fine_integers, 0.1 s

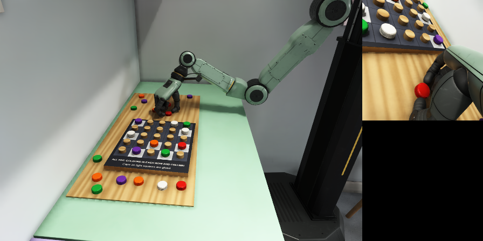R 689 -23 5, 0 0 -100, 81 59 0, 20, tips 22 29 129, 23 83 130, 8 53 89, -13 48 80. Base. Camera 672 979 527, -4 -87 -48, -100 4 1
68910,-2252,528,-14252,-27958,-58,2015,2204,2892,12866,2263,8348,13012,814,5286,8941,-1330,4828,7963,0,0,0

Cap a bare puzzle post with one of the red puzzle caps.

68898,-2250,105,-14262,-27976,-59,1435,2204,3303,12863,2262,7909,13014,817,5271,8912,-1333,4833,7950,0,0,0
